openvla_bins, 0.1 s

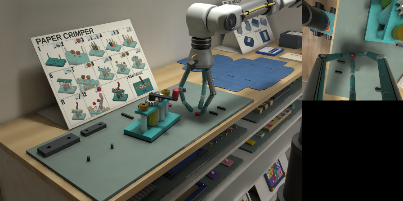R 152 26 1061, 1 92 40, -55 -33 77, 29, tips 0 -21 199, 18 10 199, -18 10 199. Base. Camera 485, -1 -92 -40

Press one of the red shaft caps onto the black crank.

128 129 128 128 128 128 45 128 127 129 130 129 129 127 129 129 128 128 128
